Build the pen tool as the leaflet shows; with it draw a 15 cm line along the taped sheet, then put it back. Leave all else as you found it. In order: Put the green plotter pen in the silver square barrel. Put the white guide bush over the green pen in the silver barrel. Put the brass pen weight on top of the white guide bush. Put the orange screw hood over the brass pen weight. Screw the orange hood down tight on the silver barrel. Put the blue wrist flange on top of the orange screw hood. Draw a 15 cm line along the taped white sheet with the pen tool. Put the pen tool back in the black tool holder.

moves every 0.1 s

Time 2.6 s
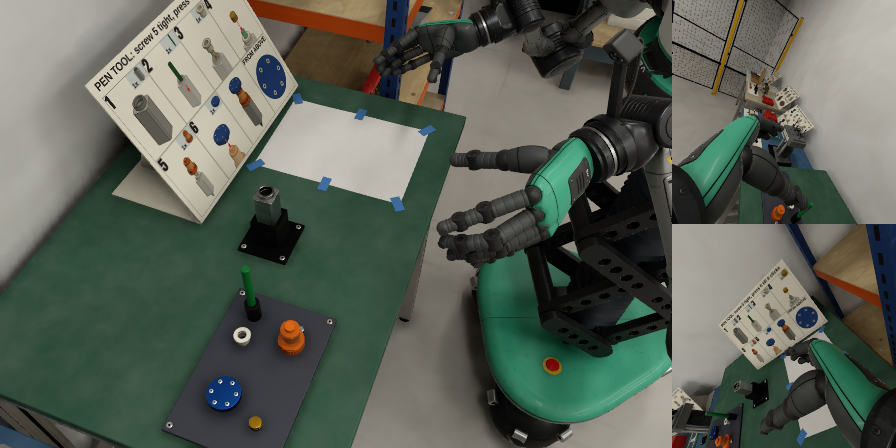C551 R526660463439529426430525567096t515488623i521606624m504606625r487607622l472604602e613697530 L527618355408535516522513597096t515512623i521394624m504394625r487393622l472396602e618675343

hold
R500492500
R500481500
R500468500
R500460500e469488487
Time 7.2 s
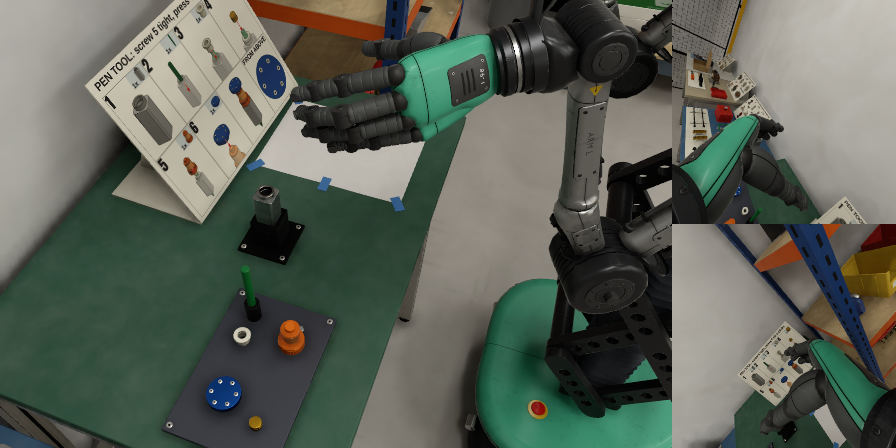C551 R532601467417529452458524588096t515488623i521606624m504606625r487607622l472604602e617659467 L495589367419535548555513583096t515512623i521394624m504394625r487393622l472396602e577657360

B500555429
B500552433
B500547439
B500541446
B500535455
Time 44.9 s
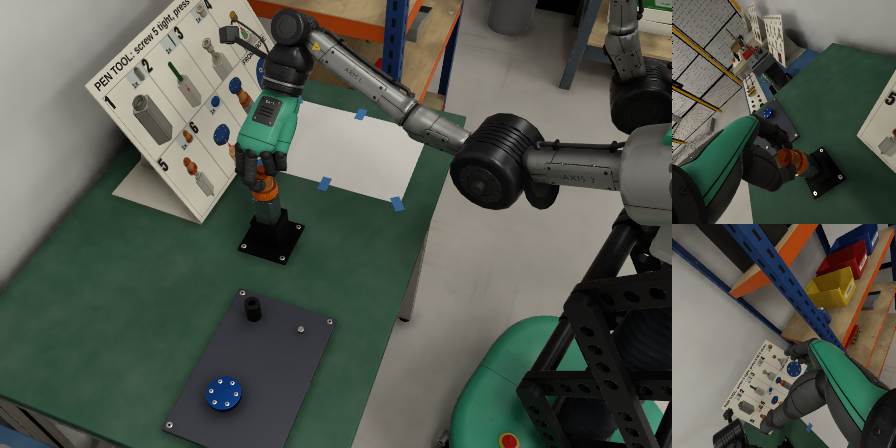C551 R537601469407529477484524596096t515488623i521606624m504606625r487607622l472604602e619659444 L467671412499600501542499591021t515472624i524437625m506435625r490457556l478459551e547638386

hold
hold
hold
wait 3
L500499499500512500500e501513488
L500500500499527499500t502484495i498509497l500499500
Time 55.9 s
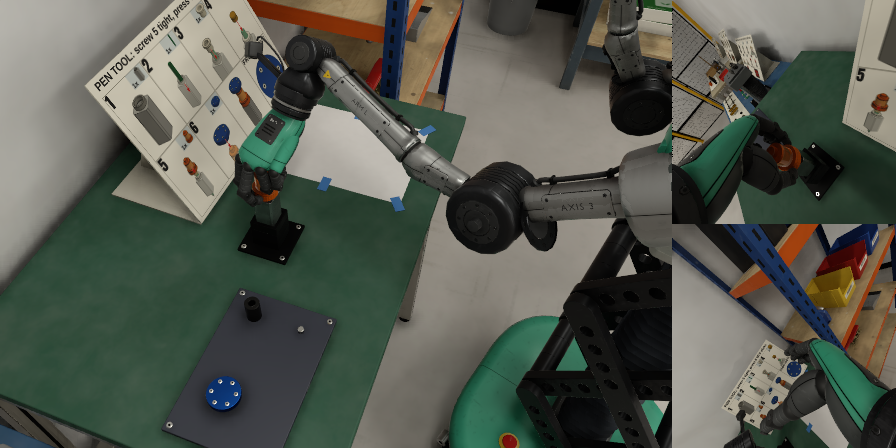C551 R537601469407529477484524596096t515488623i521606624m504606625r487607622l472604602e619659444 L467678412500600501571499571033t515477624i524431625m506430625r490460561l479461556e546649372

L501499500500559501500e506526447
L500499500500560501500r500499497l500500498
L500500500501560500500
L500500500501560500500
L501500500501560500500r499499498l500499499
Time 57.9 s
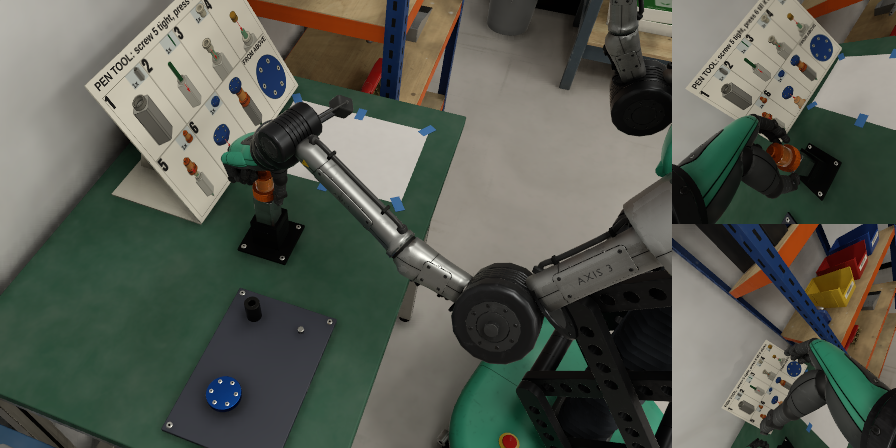C551 R537601469407529477484524596096t515488623i521606624m504606625r487607622l472604602e619659444 L468678412501600500573499432049t515485624i524422625m506421625r490460561l479461556e544652340

L500500501500439501500r500500504l500500502
L499500500499439500500r500500502l500500502
L499499500499439500500r500500502
L500499501498439500500l500500501
L500500501498439500500
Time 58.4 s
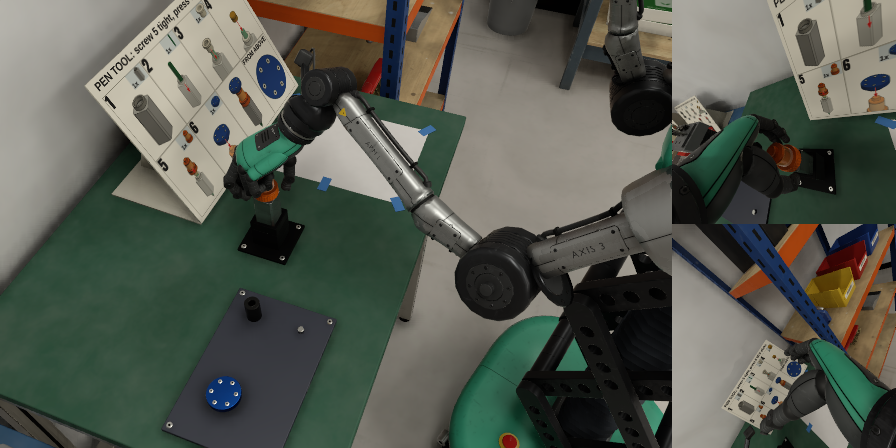C551 R537601469407529477484524596096t515488623i521606624m504606625r487607622l472604602e619659444 L468678412501600502595499530049t515485624i524422625m507422625r490460565l478461559e547655358

L500499501498441500500t500498500i500502500m500502500
L501499500498449500500t500495500i500505500m500505500
L501498500498460500500t500495500
L501499500499477499500t500496500i500505500m500505500
Lt500496500i500505500m500505500
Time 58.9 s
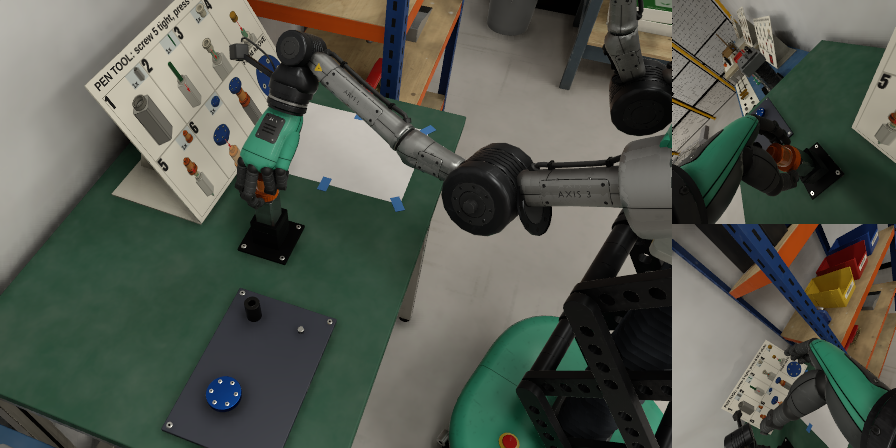C551 R537601469407529477484524596096t515488623i521606624m504606625r487607622l472604602e619659444 L467678412500600502547499588039t515481624i524427625m507427625r490460566l478461559e544642379

Li500505500m500505500
L501499500499500500500t499500500i499500500m499500500
Lt500495499i499502499m499502499
Lt501488498i499505499m500505498r500500497l501500498
Lt501483496i499509498m500508497
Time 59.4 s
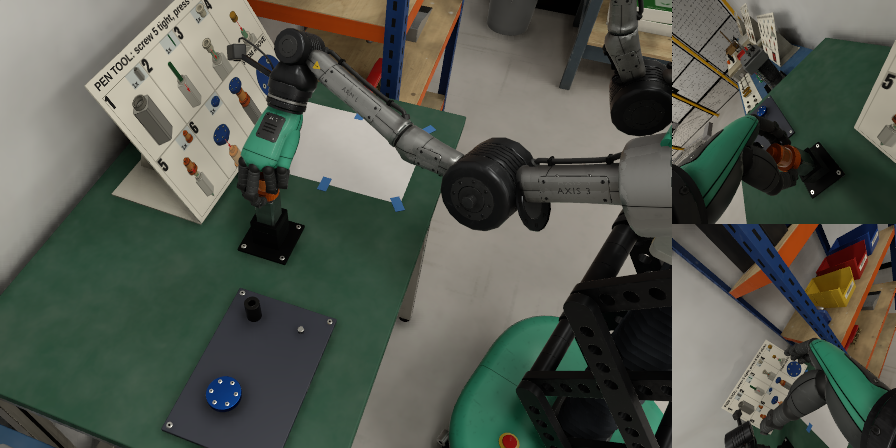C551 R537601469407529477484524596096t515488623i521606624m504606625r487607622l472604602e619659444 L468678412500600501546499589035t515478624i524429625m506429625r490460565l478461559e544641379

L500500500500507500500r500500497l501499497
L499499499500519500500t501484497i499510498m500509498r500500497
L499499499500534500500r500500497l501500498
L500500499501548501500r500500497l500500498
L501500500501557501500r500500497l500500498e507529446
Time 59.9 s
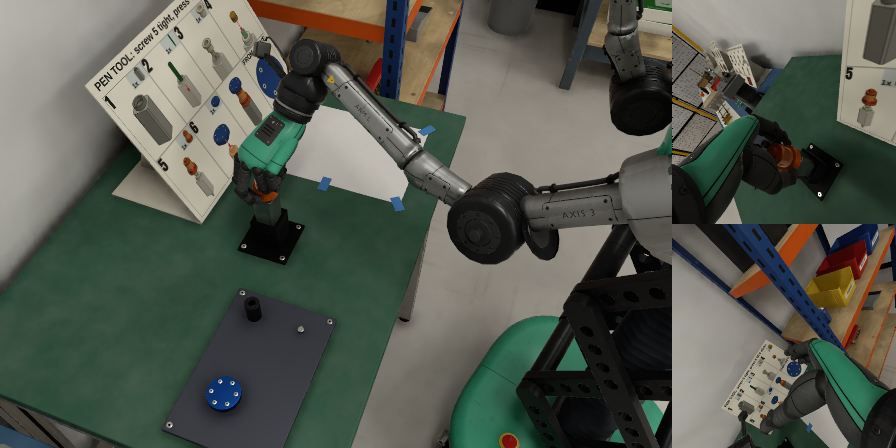C551 R537601469407529477484524596096t515488623i521606624m504606625r487607622l472604602e619659444 L467678412500600501578499562033t515478624i524430625m506431625r490460560l479460555e547650369

L501500500500560500500
L500500500500561500500t500483496r500499498l500499498
L500500500501561500500
L501500500501560500500
L501500500501560500500r499499499l500499499
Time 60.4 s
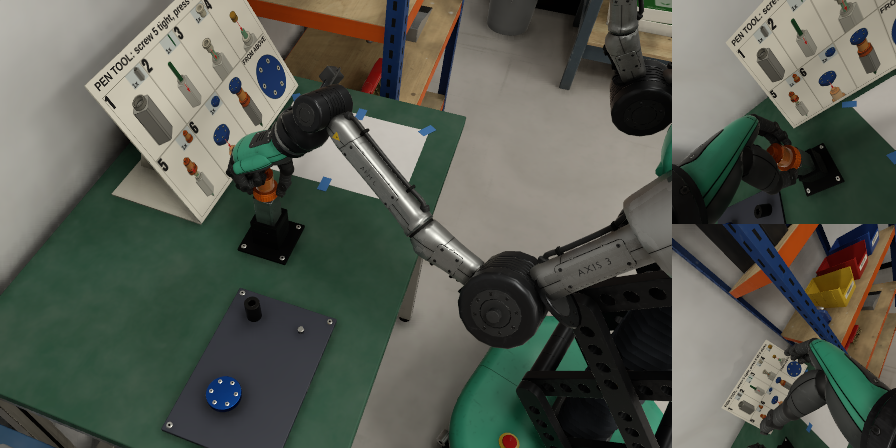C551 R537601469407529477484524596096t515488623i521606624m504606625r487607622l472604602e619659444 L468678412500600499593500463033t515478624i524430625m506430625r491459557l479459552e547655345

L500500499501560500500
L499500499502560499500
L499500499502560499500r500499499l500500499
L499500500501560499500
L500500500501554499500t500492498i499504499m500504498
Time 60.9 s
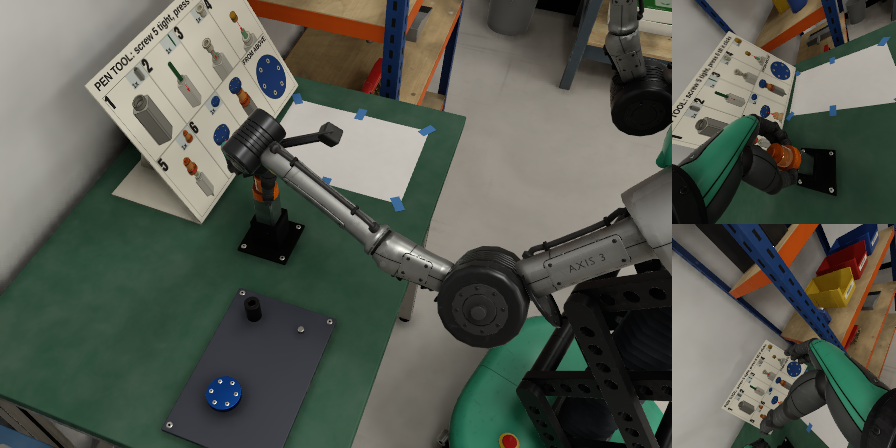C551 R537601469407529477484524596096t515488623i521606624m504606625r487607622l472604602e619659444 L468678412499600499514499401033t515478624i524430625m506430625r490458556l478458551e537644343

L500500500501545499500t499500500i500501500m500501500r500501501l500500501
L500500500501523499500t500501500i500499500m500499500
L500499500501495500500t500501500i500498500m500498500
L500500499500469500500t500501500i500497500m500497500
L501500499500452500500t500502500i500497500m500497500
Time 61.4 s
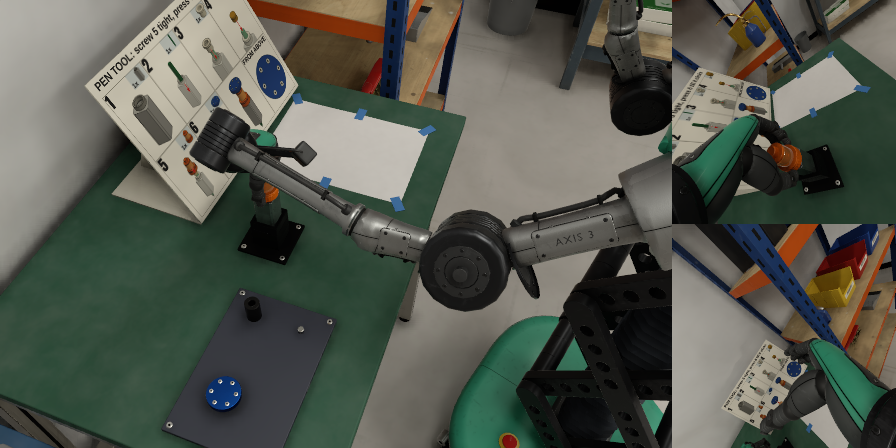C551 R537601469407529477484524596096t515488623i521606624m504606625r487607622l472604602e619659444 L467679412499600500486500401037t515480624i524428625m506429625r490459557l478458552e534640347

L501499499500443499500t500506500i500494500m500493500r500500502l501501502e525532471
L501499501500440500500t500504500r500499504l500501503
L501499502500440500500r500501505l501502505
L501500502500440500500m500499500r500501503
L500500501500440500500r500500502l500500503
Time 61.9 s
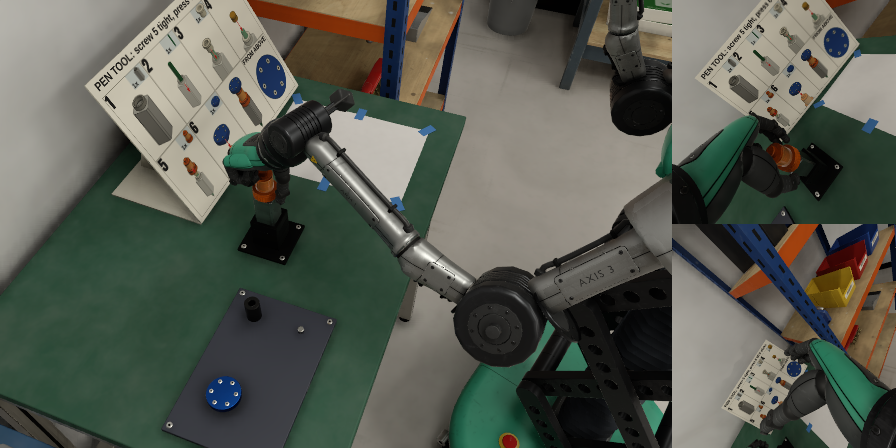C551 R537601469407529477484524596096t515488623i521606624m504606625r487607622l472604602e619659444 L468678412500600501581500441049t515485624i524422625m506421625r490460562l479461557e544653340

L499500500499439500500r500500502l500500502
L500499500499439500500r500500502
L500499501499439500500r500500502
L500500501498439500500r500500502l501500501
L500500501498439499500
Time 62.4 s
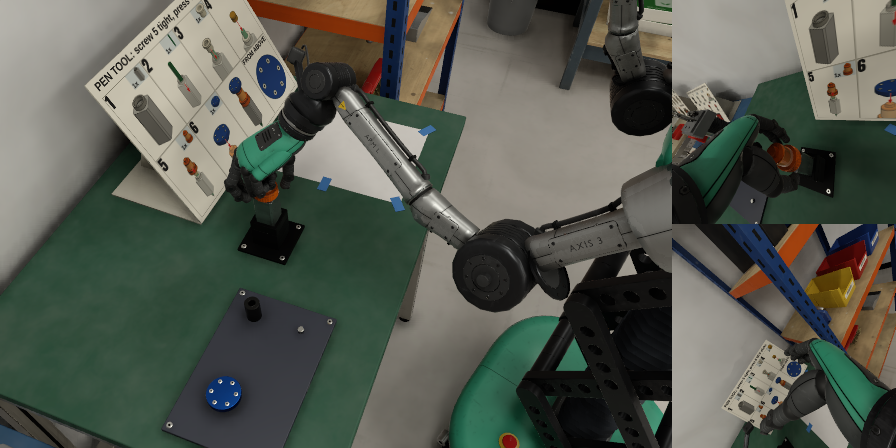C551 R537601469407529477484524596096t515488623i521606624m504606625r487607622l472604602e619659444 L467678412500600502591499542049t515485624i524422625m506421625r490460565l478461559e547653361

L501499501498445499500t500495500i500505500m500505500
L501499501498456500500
L502499501498471500500t500495500i500505500m500505500
L502499500499486499500t500496500i500505500m500505500
Lt500496500i500505500m500505500
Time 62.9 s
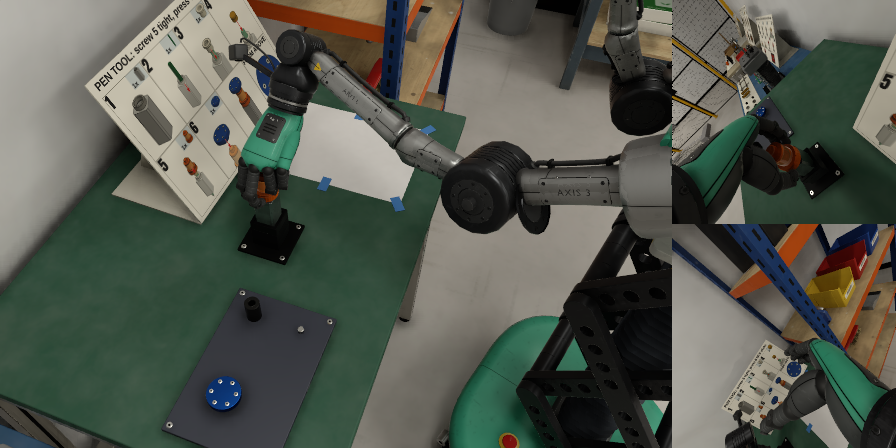C551 R537601469407529477484524596096t515488623i521606624m504606625r487607622l472604602e619659444 L468678412499600501546499589037t515479624i524428625m506427626r490460566l479461559e544641379

Lt500496500i500506500m500500499
L500500500500500500500i499502499m500502499
Lt501490498i499504499m500505499r500500498l500500498
Lt501485496i499507498m500508498r500500497
L501499501500502500500r500500497l500500497
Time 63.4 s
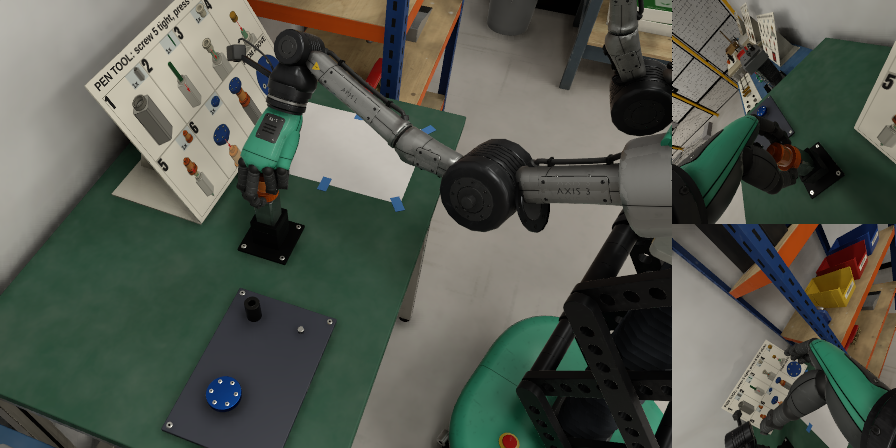C551 R537601469407529477484524596096t515488623i521606624m504606625r487607622l472604602e619659444 L468679412500600501546499589033t515477624i524430625m507429625r490460563l479460558e544641379

L500499500500513500500t501485496i499509498m500509497r500500497
L500499500500526500500r500500497l501499498
L500499499500542500500t500485497r500500497l501499498
L500499499500553500500t500484497r500500497l500499498
L500500499500559501500m499509498l500500498e505525444
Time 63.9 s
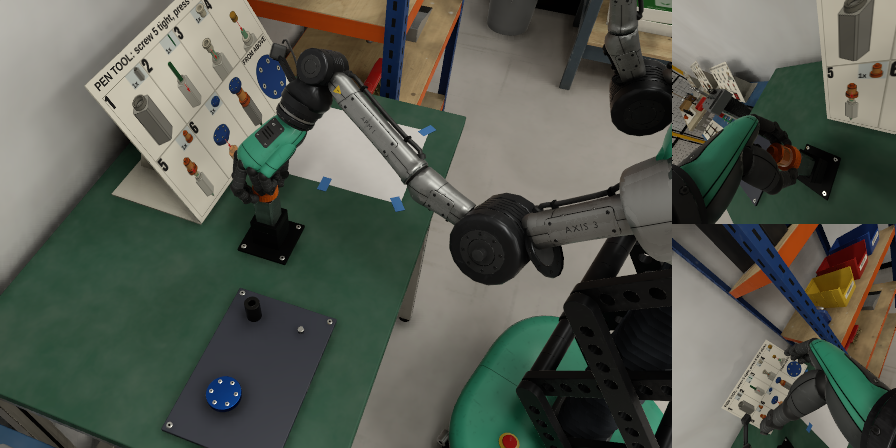C551 R537601469407529477484524596096t515488623i521606624m504606625r487607622l472604602e619659444 L467678412500600500589500545033t516477624i524430625m507430625r490460559l479459554e547652366

L501500500501561501500t500483496i499509498r500499497l500500498
L501500500501561500500t501482496l500499498
L500500500501560500500
L500500500501560500500
L500500500501560500500r499499499l500500499
